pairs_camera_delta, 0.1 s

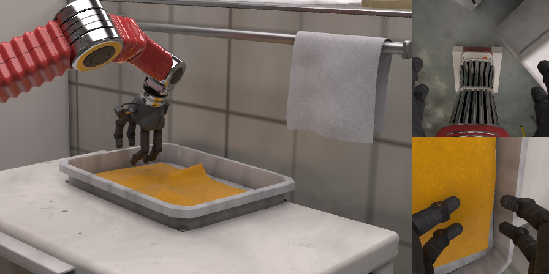R -171 31 1620, -34 78 53, -58 -62 53, 45, tips 18 -31 146, 18 31 146, -18 31 146, -18 -31 146. L -754 -83 1534, -2 98 22, 100 1 4, 126, tips 18 74 147, 18 -74 147, -18 -74 147, -18 74 147. Camera 455, 2 -98 -22

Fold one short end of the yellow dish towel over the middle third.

R: position x=+2 y=+22 z=+7 rotation rx=+0.3 ry=+0.0 rz=+0.0 grip=+1 index index_x=+0 index_y=+0 index_z=+0 middle middle_x=+0 middle_y=+0 middle_z=+0 ring ring_x=+0 ring_y=+0 ring_z=+0 | L: position x=+0 y=+0 z=+0
